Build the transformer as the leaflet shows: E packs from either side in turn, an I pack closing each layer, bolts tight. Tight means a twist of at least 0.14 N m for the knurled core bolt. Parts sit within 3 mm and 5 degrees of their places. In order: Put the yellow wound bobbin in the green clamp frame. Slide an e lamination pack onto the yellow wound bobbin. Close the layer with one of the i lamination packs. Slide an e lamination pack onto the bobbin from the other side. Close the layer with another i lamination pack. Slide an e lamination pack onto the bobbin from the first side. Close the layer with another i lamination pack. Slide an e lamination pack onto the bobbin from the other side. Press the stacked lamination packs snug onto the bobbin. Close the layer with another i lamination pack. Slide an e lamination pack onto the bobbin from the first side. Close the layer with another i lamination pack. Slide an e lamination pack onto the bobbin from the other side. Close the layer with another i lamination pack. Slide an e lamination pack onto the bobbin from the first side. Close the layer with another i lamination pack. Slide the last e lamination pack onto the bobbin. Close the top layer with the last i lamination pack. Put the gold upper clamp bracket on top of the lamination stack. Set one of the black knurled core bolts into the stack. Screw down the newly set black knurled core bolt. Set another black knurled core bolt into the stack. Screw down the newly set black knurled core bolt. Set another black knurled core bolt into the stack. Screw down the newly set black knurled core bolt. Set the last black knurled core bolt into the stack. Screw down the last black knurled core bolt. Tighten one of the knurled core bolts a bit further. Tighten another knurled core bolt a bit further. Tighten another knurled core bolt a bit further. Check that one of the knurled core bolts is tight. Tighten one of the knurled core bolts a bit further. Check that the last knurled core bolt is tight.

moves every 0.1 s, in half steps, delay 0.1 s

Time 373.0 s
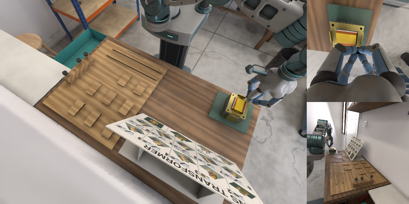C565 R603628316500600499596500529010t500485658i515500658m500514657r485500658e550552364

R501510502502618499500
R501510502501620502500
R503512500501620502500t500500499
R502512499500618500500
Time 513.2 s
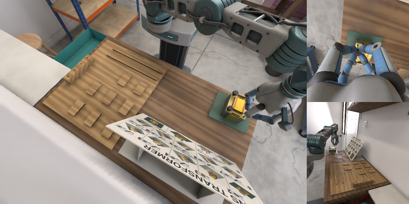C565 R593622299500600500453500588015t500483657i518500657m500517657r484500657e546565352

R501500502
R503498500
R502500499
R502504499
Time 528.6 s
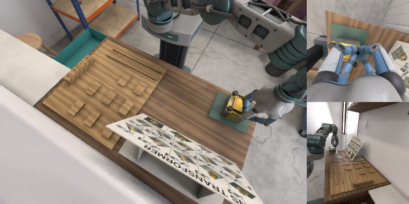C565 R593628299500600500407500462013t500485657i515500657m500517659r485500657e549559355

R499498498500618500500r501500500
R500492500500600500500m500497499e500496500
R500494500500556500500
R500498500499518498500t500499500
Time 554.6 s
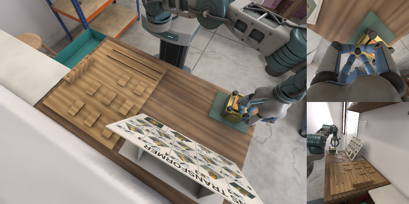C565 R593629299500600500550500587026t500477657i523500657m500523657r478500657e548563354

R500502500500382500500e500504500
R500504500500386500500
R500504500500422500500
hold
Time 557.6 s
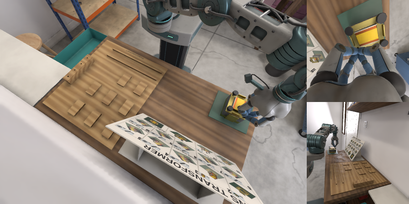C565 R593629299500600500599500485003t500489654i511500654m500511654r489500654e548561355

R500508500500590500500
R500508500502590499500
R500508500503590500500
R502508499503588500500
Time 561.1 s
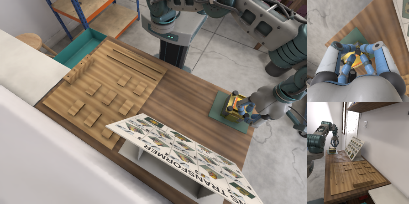C565 R593629299500600500408500538026t500478657i522500657m500523657r478500658e549555355

R500488500
R500486500
hold
hold
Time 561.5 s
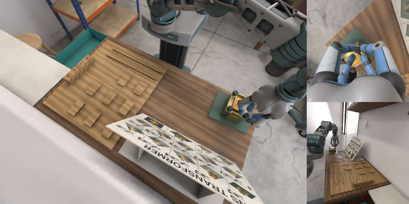C565 R593627299500600500408500538026t500478657i522500657m500523657r477500658e549554356

hold
R500490500
R500478500500496500500
R500466503500484500500
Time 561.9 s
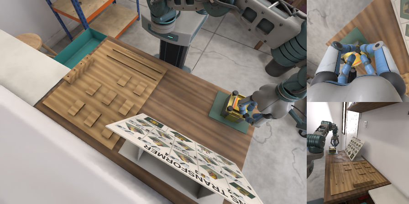C565 R593625298500600500408500538026t500478657i522500657m500523657r477500658e549553356

R499462506500466500500
R498466510500444500500
R499476511500426500500
R497488513500418500500
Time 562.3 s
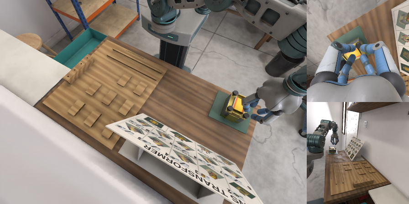C565 R593619300500600500401500514026t500478657i522500657m500523657r477500658e549551357

R496496514500414500500e488502504
R496500514501410502500
R497502515501410502500
R500504516500410500500
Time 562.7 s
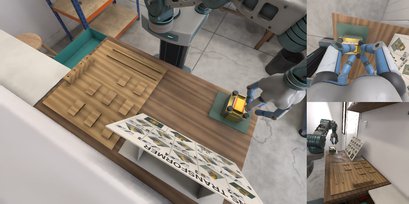C565 R592617302500600500412500452026t500478657i522500657m500523657r477500658e547550359

R497502513500412500500
R496500514500412500500
R499500514500410500500e489502509
R497500515500410500500e491508505
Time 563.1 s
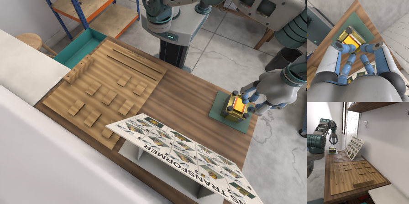C565 R592618305500600500461500408026t500478657i522500657m500523657r477500658e545549361

R496498514501412502500
R497498513501412502500
R499498514500410500500
R497498515502410499500
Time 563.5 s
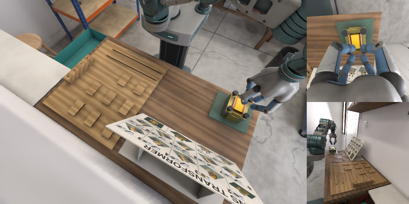C565 R592618308500600500527500404026t500478657i522500657m500523657r477500658e543549362

R496498514500412500500
R497500513500412500500e494506505
R499500514500412500500
R497502513500410500500
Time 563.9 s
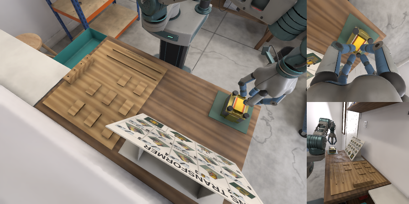C565 R591617311500600500581500442026t500478657i522500657m500523657r477500658e541548364

R497504515500410500500
R499502514500412500500
R499502514500412500500
R497502515500410500500
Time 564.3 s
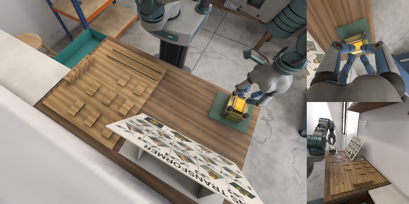C565 R591618314501600500600499505026t500478657i522500657m500523657r477500658e540548366

R497500515498410501500
R496498514498412501500e496504511
R499498514500412500500
R497498513500410500500
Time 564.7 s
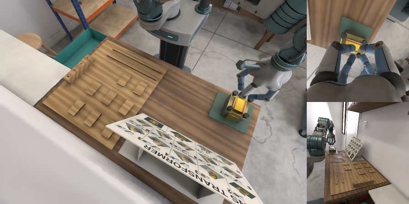C565 R590618318500600500575500566026t500478657i522500657m500523657r477500658e539548368

R497498513500410500500
R499500514500412500500
R497502515500412500500
R496506514500416500500
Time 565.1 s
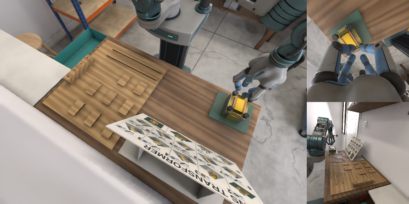C565 R590618320500600500518500598026t500478657i522500657m500523657r477500658e537547370

R497512513500422500500e495508507
R498522510500434500500
R499530508500450500500
R499534506500470500500
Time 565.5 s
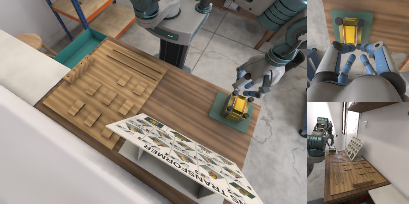C565 R589621323500600500461500592026t500478657i522500657m500523657r477500658e536548371

R498532501500488500500
R499524498
R500516500
R500508500
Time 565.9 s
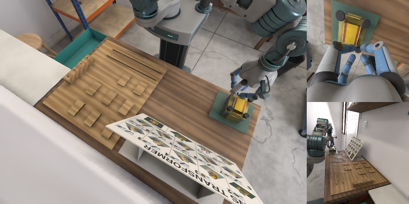C565 R589627324500600500449500586026t500478657i522500657m500523657r477500658e537550371

hold
hold
R500500500
hold
R500504500
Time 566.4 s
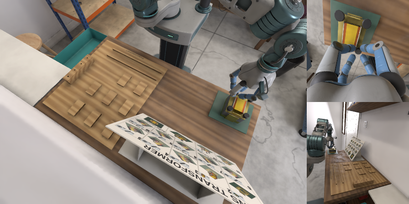C565 R589628324500600500449500586026t500478657i522500657m500523657r477500658e537550371

R500508500
hold
R498502501
hold
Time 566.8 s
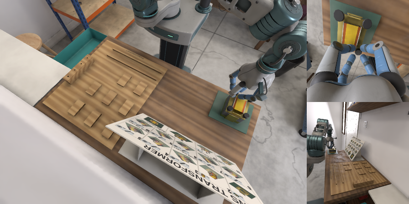C565 R589629324500600500449500586026t500478657i522500657m500523657r477500658e537550371

hold
Rt500504500i496500500m500495500r506500499
hold
Rt500505500m500495500r506500500
Rt500505500i496500500m500495500r505500500
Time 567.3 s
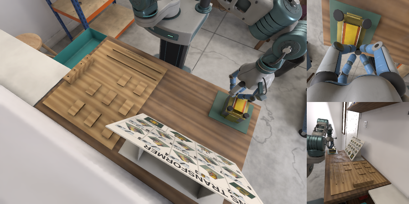C565 R589629324500600500449500586020t500481657i520500657m500520657r481500657e537550371

Rt500505500i496500500m500500499r499500500
Rt500503498i496500498m500494497r506500497
Rt500510494i484500491m500482490r518500490
Rt500512492i481500488m500478488r522500487
